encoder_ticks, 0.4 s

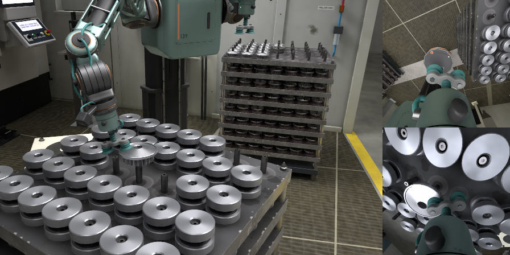R joints 114 28 -31 66 -41 -38 27, 576 -557 194, 13 18 -98, -58 -79 -22, 0. L joints 145 -4 56 96 45 -51 14, 458 -33 437, 0 0 -100, 0 -100 0, 40. Torso joints 780. Camera 1340 -865 585, -76 53 -38, 57 82 2
3341,2370,1695,2798,1584,1612,2352,0,3700,2002,2688,3135,2560,1464,2206,40,780

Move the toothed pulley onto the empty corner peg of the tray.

3354,2358,1682,2805,1584,1605,2357,0,3702,2004,2689,3137,2560,1465,2207,40,779
